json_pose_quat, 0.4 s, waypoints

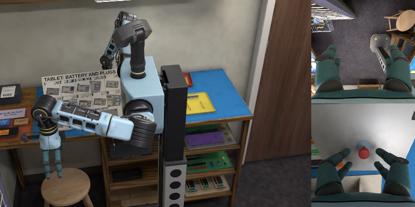R 171 -592 891, 3 -3 -100, -100 4 -3, 56, tips 19 -36 131, 19 36 131, -19 36 131, -19 -36 131. L 388 409 1290, 0 0 -100, 0 -100 0, 112, tips 19 66 131, 19 -66 131, -19 -66 131, -19 66 131. Base. Camera 207 1409 2227, -13 -80 -59, -99 16 1
{"right": {"position": [0.171, -0.592, 0.891], "rotation": [0.001, -0.693, 0.721, -0.021], "gripper": 0.056, "thumb": [0.019, -0.036, 0.131], "index": [0.019, 0.036, 0.131], "middle": [-0.019, 0.036, 0.131], "ring": [-0.019, -0.036, 0.131]}, "left": {"position": [0.388, 0.409, 1.290], "rotation": [0.000, 1.000, 0.000, -0.001], "gripper": 0.112, "thumb": [0.019, 0.066, 0.131], "index": [0.019, -0.066, 0.131], "middle": [-0.019, -0.066, 0.131], "ring": [-0.019, 0.066, 0.131]}, "base": [0.000, 0.000, 0.000]}

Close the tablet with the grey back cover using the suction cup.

{"right": {"position": [0.170, -0.594, 0.887], "thumb": [0.019, -0.036, 0.132], "index": [0.019, 0.035, 0.131], "ring": [-0.019, -0.035, 0.131]}, "left": {"position": [0.387, 0.409, 1.290], "rotation": [0.001, 1.000, 0.000, 0.000]}}
